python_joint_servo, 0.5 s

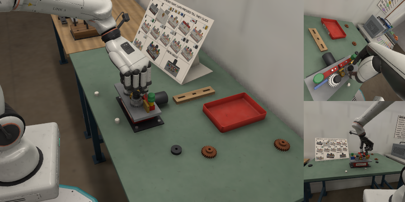R joints -34 -5 120 -63 81 78, 484 134 138, -2 0 -100, 63 -78 -1, 17, tips 21 39 177, 21 94 178, 9 62 105, -14 57 94, -30 56 85. Torso joints 392. Base. Camera 358 -676 755, 17 75 -64, 98 -22 0
arm.servo_j([-0.600, -0.089, 2.093, -1.097, 1.410, 1.367])
arm.gripper.move(0.017)
arm.move_thumb(0.021, 0.039, 0.177)
arm.move_index(0.021, 0.094, 0.178)
arm.move_middle(0.009, 0.062, 0.105)
arm.move_ring(-0.014, 0.057, 0.094)
arm.move_little(-0.030, 0.056, 0.085)
torso.move(0.392)
base.move(0.000, 0.000, 0.000)

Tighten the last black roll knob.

arm.servo_j([-0.411, -0.330, 2.315, -0.708, 0.744, 0.656])
arm.gripper.move(0.018)
arm.move_index(0.021, 0.093, 0.178)
